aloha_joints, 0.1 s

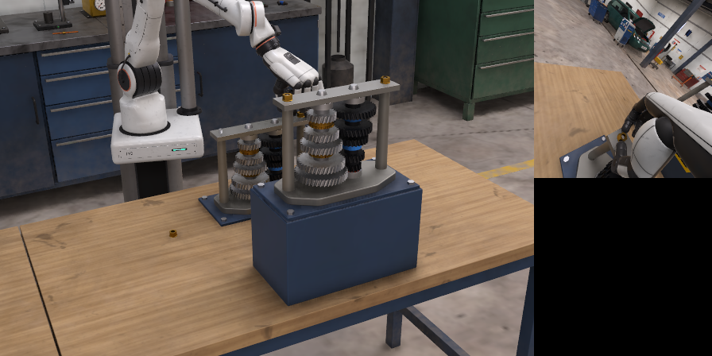R joints -34 17 86 4 48 -39, 584 428 1021, 0 0 -100, 62 79 0, 9, tips 24 44 154, 26 86 156, 9 63 102, -14 59 91, -30 57 82. Torso joints 425. Base. Camera 2315 79 1676, -90 13 -43, 16 99 -2
[-0.593, 0.300, 1.509, 0.062, 0.843, -0.688, 0.07, 0.024, 0.044, 0.154, 0.026, 0.086, 0.156, 0.009, 0.063, 0.102, -0.014, 0.059, 0.091, -0.030, 0.057, 0.082, 0.425, 0.000, 0.000, 0.000]

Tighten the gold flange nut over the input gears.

[-0.594, 0.300, 1.510, 0.061, 0.843, -0.687, 0.05, 0.014, 0.046, 0.154, 0.036, 0.084, 0.156, 0.009, 0.063, 0.101, -0.014, 0.059, 0.091, -0.030, 0.057, 0.081, 0.425, 0.000, 0.000, 0.000]
